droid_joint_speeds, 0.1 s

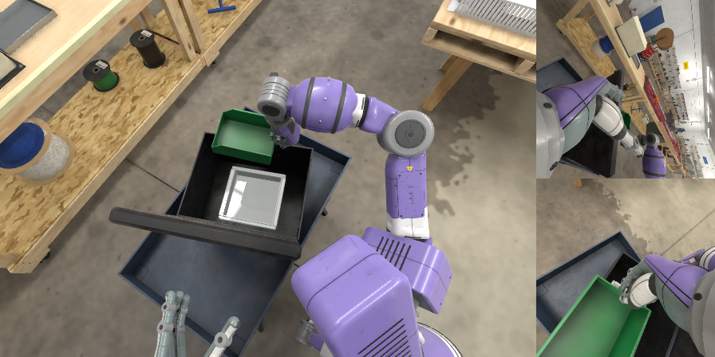R joints -4 133 40 80 -59 96 -3, 537 -360 1051, 49 16 -86, -80 -32 -51, 1, tips 15 42 123, 24 57 124, 6 58 125, -10 43 56. L joints 137 46 -26 123 -91 90 -26, 385 75 1357, 28 -96 1, -87 -25 44, 96, tips 15 12 123, 21 -106 124, 4 -106 125, -13 -107 122. Torso joints 323. Camera 303 -18 1762, 24 -29 -93, -85 -52 -6

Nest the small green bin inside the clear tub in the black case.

[0.15, 0.02, 0.13, 0.77, 0.14, -0.18, 0.73, 1.00, 0.000, 0.000, 0.000, 0.000, 0.000, 0.000, 0.000, 0.000, 0.000, 0.000, 0.000, 0.000, 0.00, -0.01, -0.02, -0.01, -0.02, -0.01, -0.01, 0.00, 0.000, 0.000, 0.000, 0.000, 0.000, 0.000, 0.000, 0.000, 0.000, 0.000, 0.000, 0.000, -0.001]
